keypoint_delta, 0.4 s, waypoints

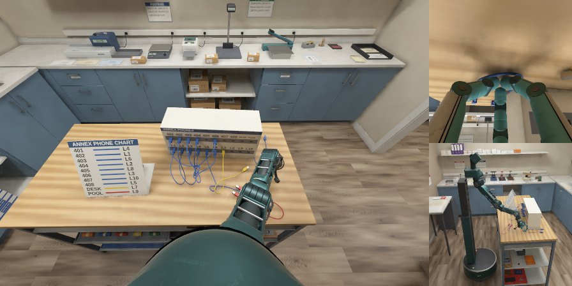R 275 786 524, -11 82 56, -93 -29 23, 4, tips 0 -10 152, 8 4 152, -11 6 152. Base. Head 0 50. Camera 807, 0 77 64, 100 0 0

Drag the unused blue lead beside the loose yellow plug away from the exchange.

R506501449491498501499501497t500500500i500500500m500500500 B500500500
